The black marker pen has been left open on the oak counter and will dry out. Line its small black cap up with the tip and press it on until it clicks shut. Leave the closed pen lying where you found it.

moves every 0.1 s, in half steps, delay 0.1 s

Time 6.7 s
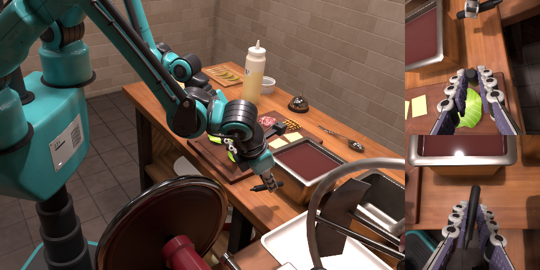C533 R546641418538587531540514410014e443524414 L528636448559575469425537445016e441511491

R484456547513490522500 L485456509538522479500
R491460553513490520500 L489458501538522481500
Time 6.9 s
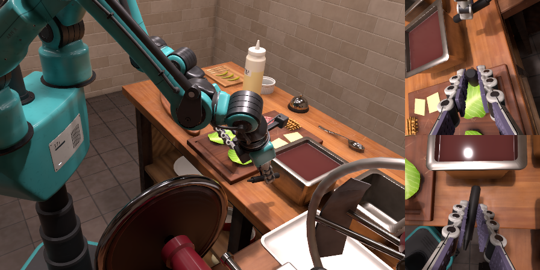C533 R545637422531588535542520412014e442523414 L526632449562574474424548455016e437509491

R498464557513490522500 L494460499538520481500
R503466563513490520500 L498462491538520481500
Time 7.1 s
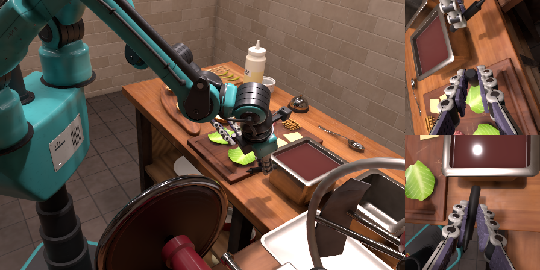C533 R544634427524589539543526414014e442523415 L526629449564573479425556466016e434507491

R507468568513488520500 L502464486538520481500
R513470571513488520500 L505466479538520481500
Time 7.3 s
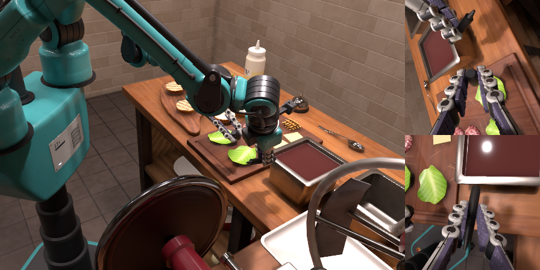C533 R545631432517588543544533416014e444525417 L526626448567572483426564477016e432506490

R517472570513490520500 L508470475538520481500
R519474571513490520500 L513474472538522479500
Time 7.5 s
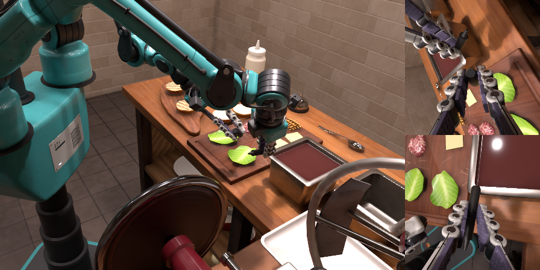C533 R547629439510588547545539419014e447528418 L527624445571570487429570490016e430505488

R522476569513490520500 L516476469538522479500
R521478563513490520500 L518480471538520481500
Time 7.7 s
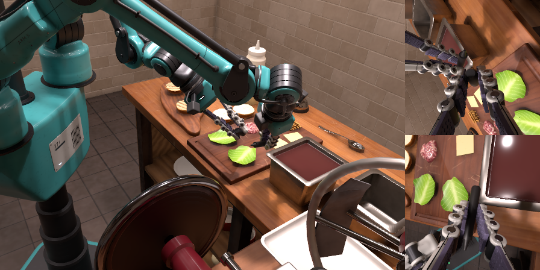C533 R549627444503586551544544422014e450532420 L528622443574567490433575503016e430506486

R517480554512492518500 L519484476533518484500
R510484535511494513500 L517488484526514486500
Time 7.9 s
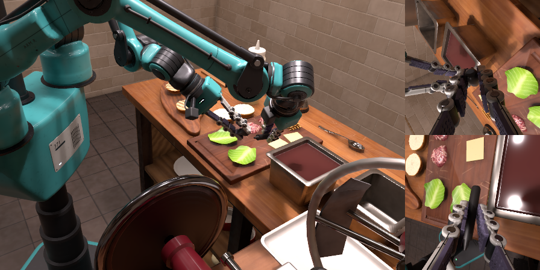C533 R551626449496584554544550425014e453537421 L530621440577564493438577515016e430507484

R503488521508496510500 L513492491517510490500
R498492510 L507496498510506494500
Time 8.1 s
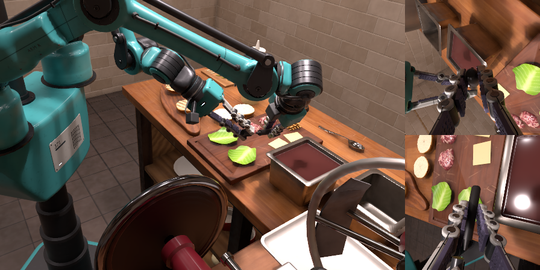C533 R551625452493582556543553427014e455539422 L532620439579561494441578522016e431508483

hold
hold
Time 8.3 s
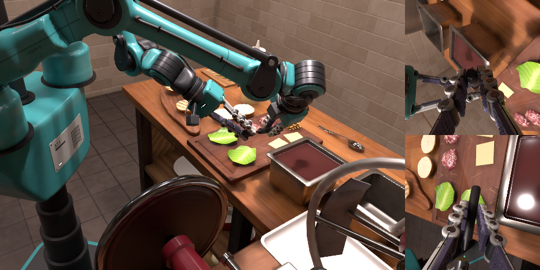C533 R551625452492582557543554428014e455540422 L532620439579561494442578524016e432508482

R498496501
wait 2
L501496502
L505498505500500498500
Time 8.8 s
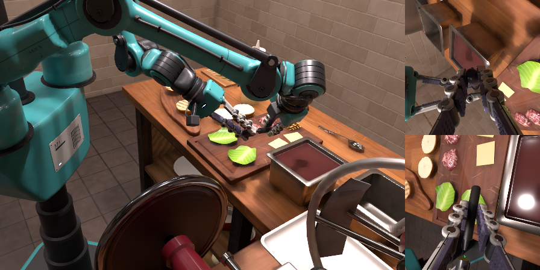C533 R551624452492582557543554428014e455540422 L532620439579561494442578524016e432509483

L508500510
L511502513
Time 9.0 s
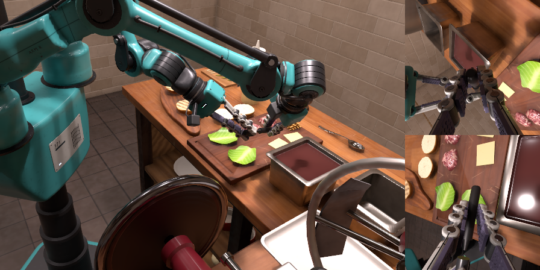C533 R551624452492582557543554428014e455540422 L533620440580560494442578524016e432509482

L514504518
L516504519
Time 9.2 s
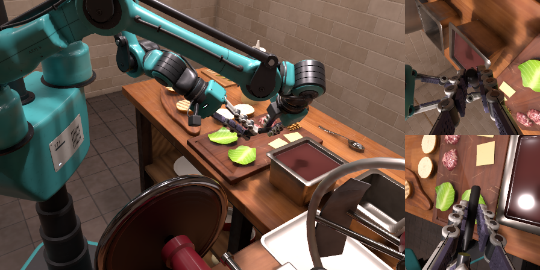C533 R551624452492582557543554428014e455540422 L534621441580560494443578524016e433509483

L516504519
L513504516
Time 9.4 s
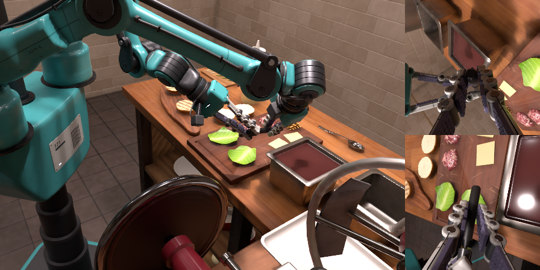C533 R551624452492582557543554428014e455540422 L536621442580560495443578524016e434510483

L511504515
L511502515
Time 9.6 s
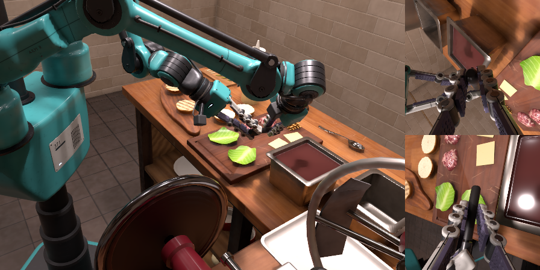C533 R551625452492582557543554428014e455540422 L537622443580560494443578524016e435510483

L513502516
L513504516502498500500
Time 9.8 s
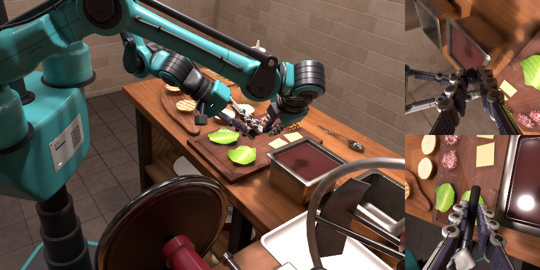C533 R552625453492582557543554428014e455540422 L538622444580560494443578524016e436510484

L511504513
L510502511
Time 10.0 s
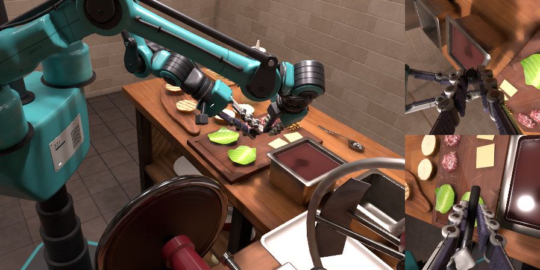C533 R552625453493582557543554428014e455540422 L538622445580560494443578525016e436510484

L505500505
L500496500
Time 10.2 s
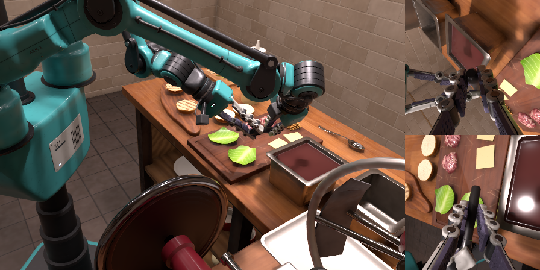C533 R552625453493582557543554428014e455540422 L538623445580560494443578525016e436510484

L497496497
L495496497
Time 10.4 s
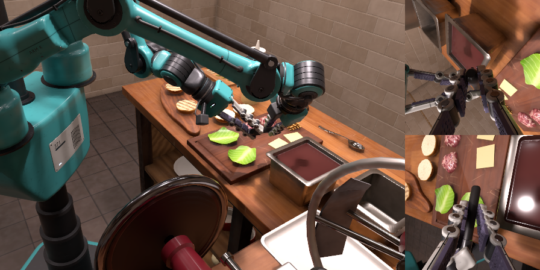C533 R552625453493582557543554428014e455540422 L538622444579560494442578524016e435510484

L496496499
hold
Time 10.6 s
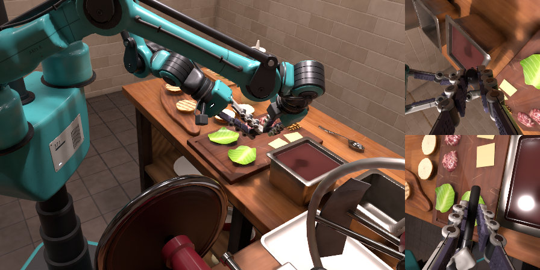C533 R551625453492582557543554428014e455540422 L537622444580560495442578524016e435510483

hold
L496496499
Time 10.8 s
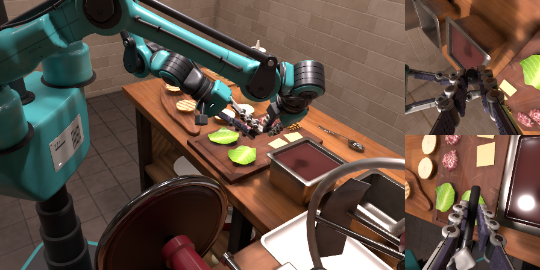C533 R551625452492582557543554428014e455540422 L537622444579560495442578524016e435510484

L494496499
hold
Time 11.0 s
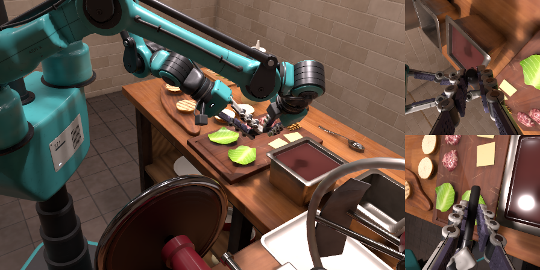C533 R551625452492582557543554428014e455540422 L537622444579560495442578524016e435510483

L494496499
hold
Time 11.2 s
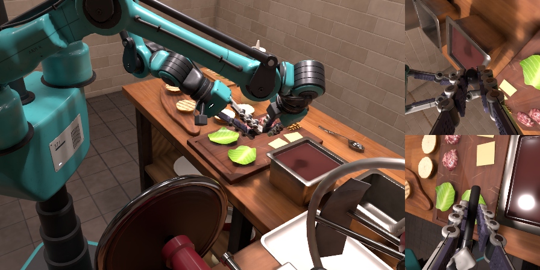C533 R551625452492582557543554428014e455540422 L537622443580560495442578525016e435510483

hold
L498496501500500500534
L496494501
L484486500
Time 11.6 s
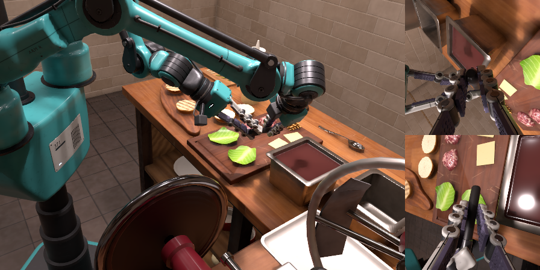C533 R551624452492582557543554428014e455540422 L537622443580560495442578525016e435510483

R496498499 L469476500
R490500489497502495500 L458464512498498501500
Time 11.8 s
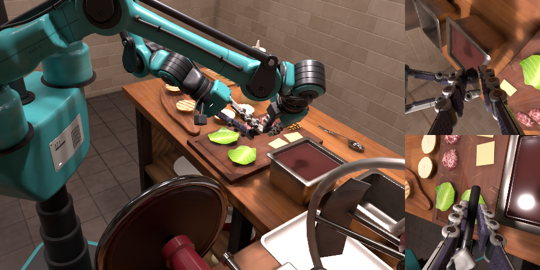C533 R551625452492582557543554428014e455540422 L536621443579560495442578525041e433509484

R484504475493506488500 L455456524493496504500
R474512448487510478500 L462458534486492507500
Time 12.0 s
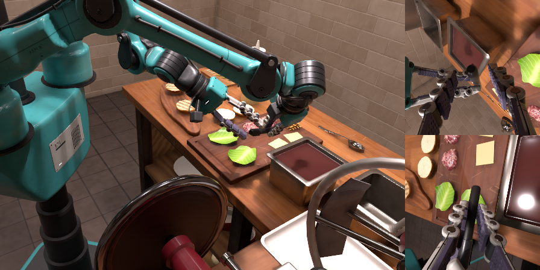C533 R551625451493583556543553427014e453537421 L532618444579561495442578524050e429505487

R462520422482512473500 L476466539479488509500
R459528401479514470500 L488476540474486512500
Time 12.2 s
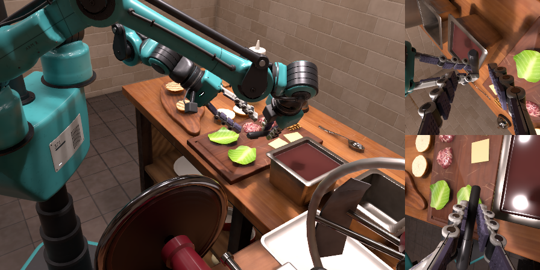C533 R548626446501585553544547424014e449531420 L529615447578562494439577519050e425502491

R465534394479516468500 L496480540472484512500
R477540397479516468500 L498482539472484512500
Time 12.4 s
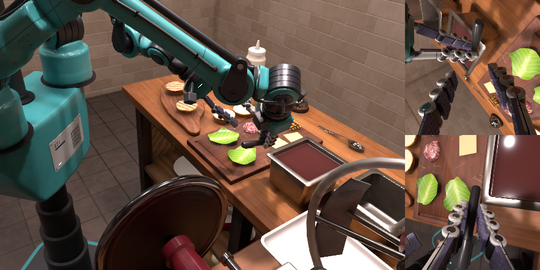C533 R545629438511587548545538419014e444525417 L528613451576565492436576510050e423501494

R489544406477516467500 L498484539472486512500
R505552417477516469500 L500484541474486514500
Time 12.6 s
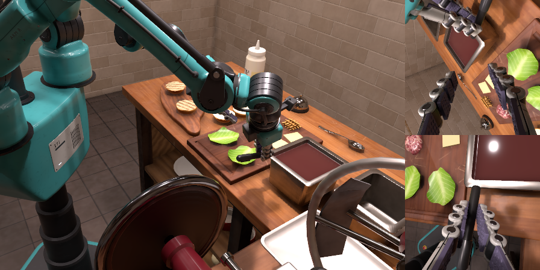C533 R543633428522588542544529415014e442523415 L528611454574567490433574500050e421499497

R522558429477516469500 L499484543474486514500
R541568444479516470500 L499484543474486514500
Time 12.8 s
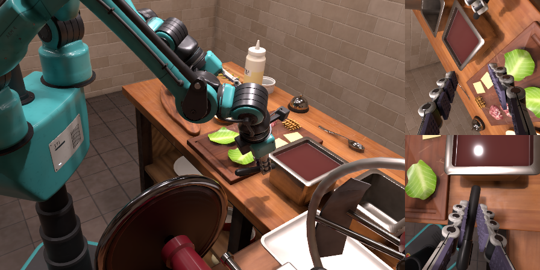C533 R544638421532588535542519411014e442523414 L528610457571569488430571491050e419498500

R554576460481514470500 L500484541472486512500
R555576477484512475500 L499482543472484512500
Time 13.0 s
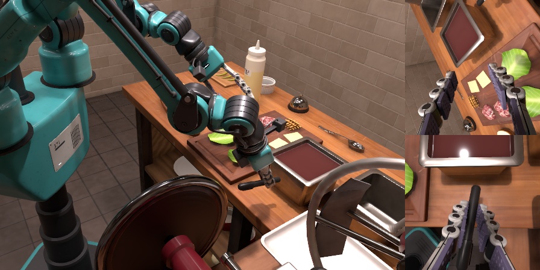C533 R548644416542587527539510409014e445527413 L528609461569571485427566483050e417497503

R551570492488508482500 L499482543474484512500
R539558502492506490500 L495482542477486511500
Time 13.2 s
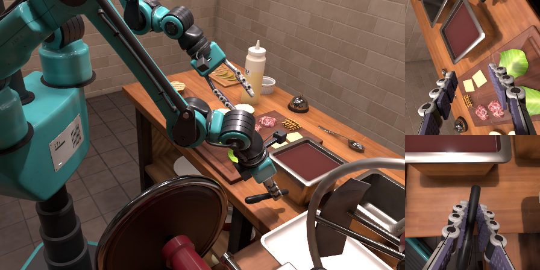C533 R553652414549584522537503407014e449533413 L529608465567572482426562474050e415497505

R528548505 L494482538479488509500
R517534504 L493484527484492506500
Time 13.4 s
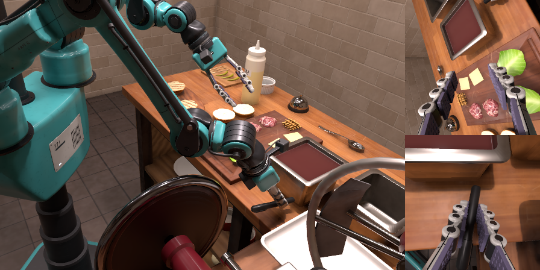C533 R557657414552583519535500406014e452537414 L529607468565573480425557467050e413496507

R509522504 L494488517488494505500
L496492509
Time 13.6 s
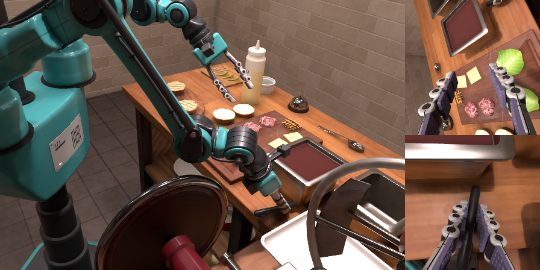C533 R558660415552583519535500406014e454539414 L528606471564574478425554462050e412496508

hold
hold
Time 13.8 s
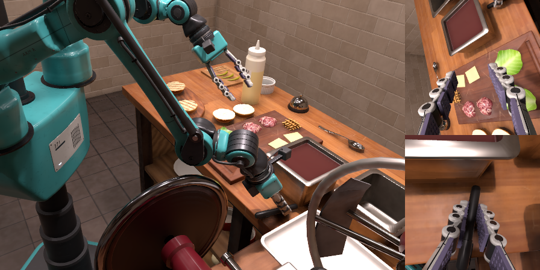C533 R559661415552583519535500406014e454540414 L528605471563574477425552460050e412495508

L498496501
hold
R498496500500500500536
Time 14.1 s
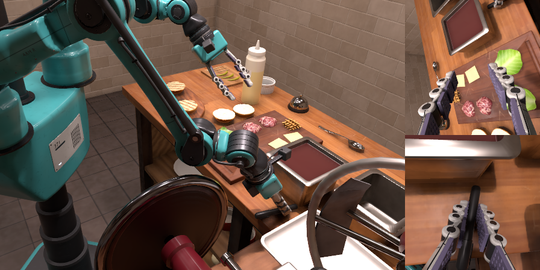C533 R558661415552583519535500406014e454540414 L528605471563574477425552460050e411495508

hold
hold
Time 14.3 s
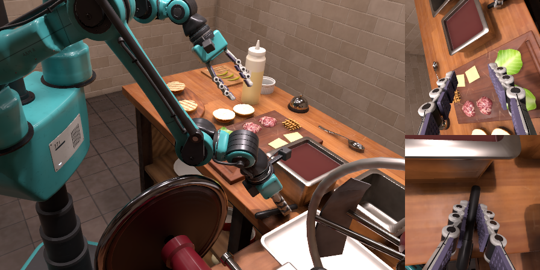C533 R559661415552583519535500406025e454540414 L528605471563574477425552460050e411495508

hold
hold
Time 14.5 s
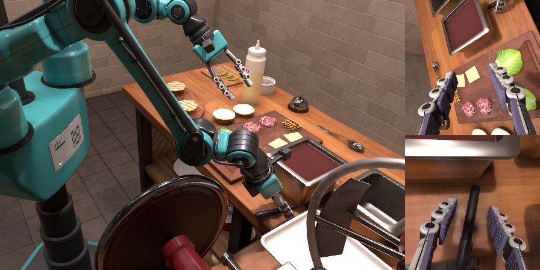C533 R558661415552583519535500406050e454540414 L528605471563574477425552460050e411495508

hold
R498494501
R492478500
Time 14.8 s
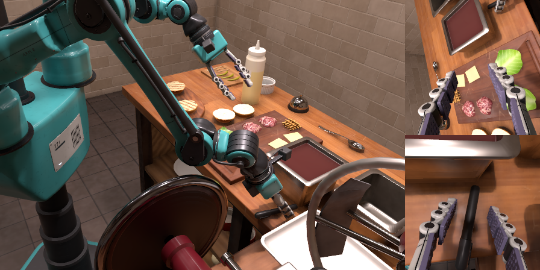C533 R558661415552583519535500406050e454540414 L528605471563574477425552460050e411495508

R484456496
R475428492
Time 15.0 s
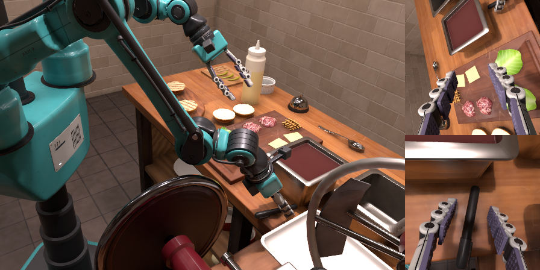C533 R558658415552583519535500406050e453537414 L528605471563574477425552460050e411495508

R468406490
R462394486
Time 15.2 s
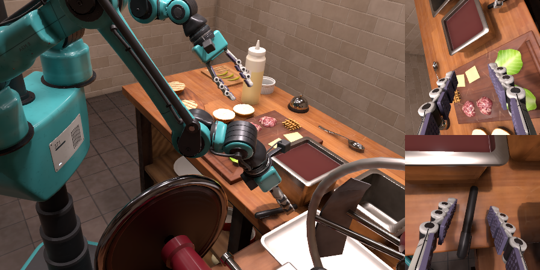C533 R555651414552583519535500406050e449531414 L528605471563574477425552460050e411495508

R462392486
R462394486
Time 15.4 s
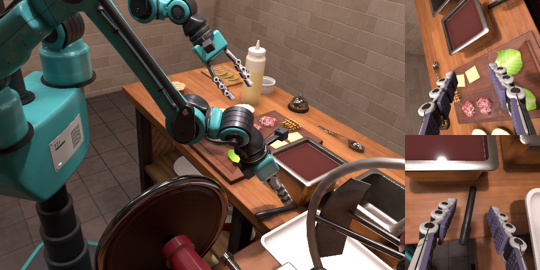C533 R552642412552583519535500406050e443524414 L528605471564574477425553460050e411495508

R466400489
R473420491
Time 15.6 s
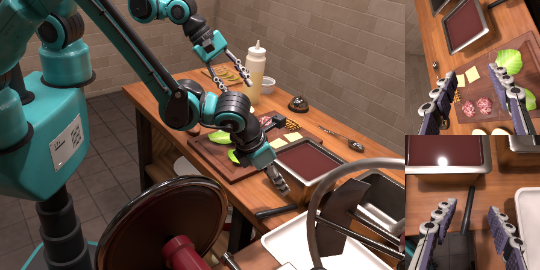C533 R549633411552584519535500406050e437518414 L528605471563574477425553460050e412496508

R481444493
R489468495
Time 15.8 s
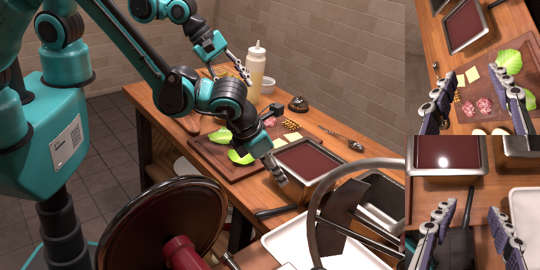C533 R547627411552584519535500406050e433514415 L528605471564574477425553460050e412496508

hold
hold
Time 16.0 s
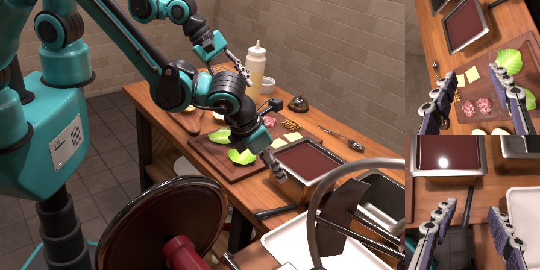C533 R547626410552583519535500406050e432514415 L528605471563574477425552460050e412496508

hold
R498496501
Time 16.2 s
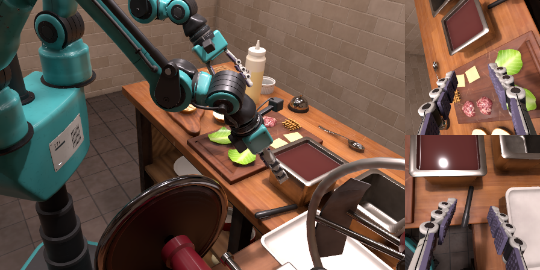C533 R547626410552583519535500406050e432514415 L528605471563574477425552460050e412496508

hold
hold
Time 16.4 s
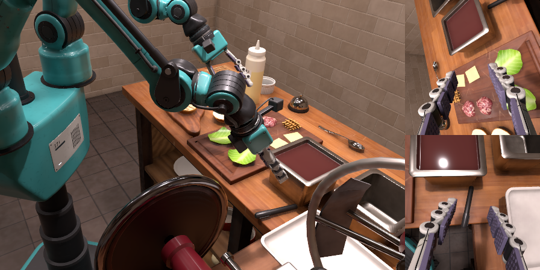C533 R547626410552583519535500406050e432514415 L528605471563574477425552460050e412496508

hold
hold
